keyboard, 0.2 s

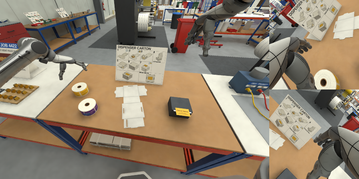R 251 156 417, 0 100 0, -9 0 100, 104, tips 9 -10 133, 25 112 135, 7 113 135, -11 113 131. L -395 379 537, 0 100 0, -68 0 -73, 104, tips 7 26 126, 25 -128 125, 7 -128 126, -11 -129 121. Base. Camera 1428, 0 69 72, 100 0 0

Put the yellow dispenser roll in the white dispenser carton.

L> a10 f28 w9 e6
